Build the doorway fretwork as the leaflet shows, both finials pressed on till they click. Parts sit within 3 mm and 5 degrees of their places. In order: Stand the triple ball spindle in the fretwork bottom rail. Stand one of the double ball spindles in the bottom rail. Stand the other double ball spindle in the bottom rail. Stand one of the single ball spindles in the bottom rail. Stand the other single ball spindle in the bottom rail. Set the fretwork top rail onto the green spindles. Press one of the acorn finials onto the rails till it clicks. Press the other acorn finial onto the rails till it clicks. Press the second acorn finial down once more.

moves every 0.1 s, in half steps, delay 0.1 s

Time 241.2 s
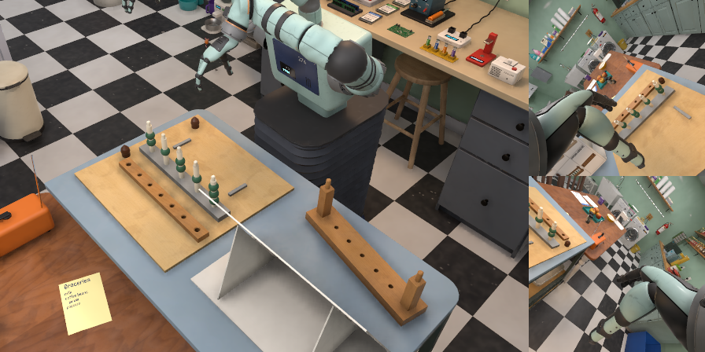C544 R419680615500600501424501435081t513490603i518589604m503590605e477651691 L477686527500600500576500565081t513510603i518411604m503410605e551651495

L501508476t500492501i500509501m500509500
L504512464t500488501i500511501m500512500
L508514454t500488500i500512500m500512500
L509518445t500489500i500511500m500512500
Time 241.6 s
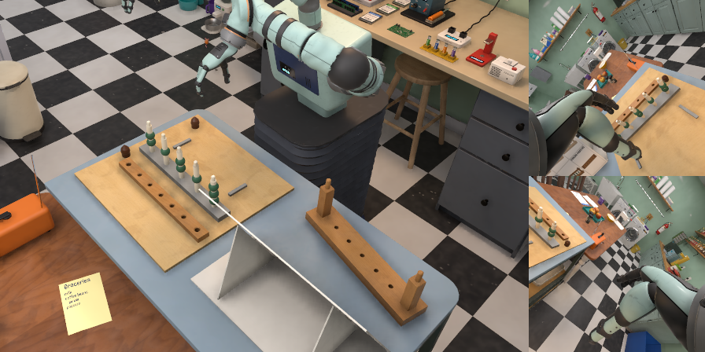C544 R419681615500600500424501435081t513490603i518589604m503590605e477651691 L476688521500600501576499565067t513500605i518422606m503421605e553654492

L511522439t500496500i500500499m500503500
L511522435500498500500t500490500i500506500m500504500
L509524433t500498500i500502500
L508526429i500502500m500502500
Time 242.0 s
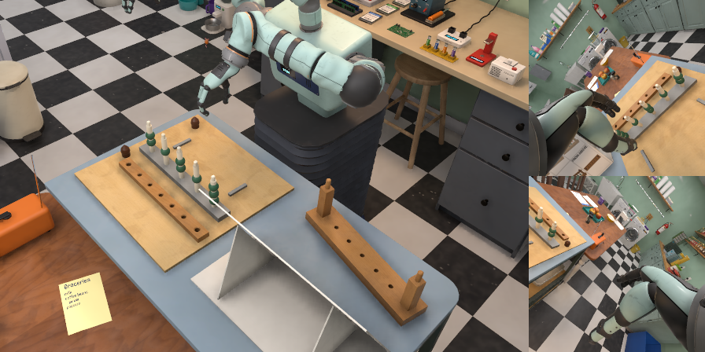C544 R419680615500600500424501435081t513490603i518589604m503590605e477651691 L478693507500600501576499566049t513490605i518429605m504428605e559661486

L508526427t501488498i500509499m500505499
L508524427498498502500t500499500i500502500m500502500
L506522432t500493500i500505500m500504500
L503526440t499505500i500498500m500500501
